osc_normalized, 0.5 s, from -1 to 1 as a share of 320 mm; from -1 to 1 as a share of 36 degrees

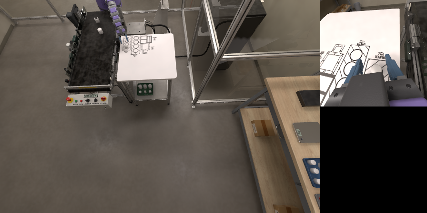R 944 185 84, 82 15 -56, 17 -98 0, 62. Base. Camera 2232 409 1223, -36 3 -93, 17 98 -4

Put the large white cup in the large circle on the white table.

[0.002, 0.002, 0.145, 0.000, 0.000, 0.000, -0.33, 0.000, 0.000, 0.000]
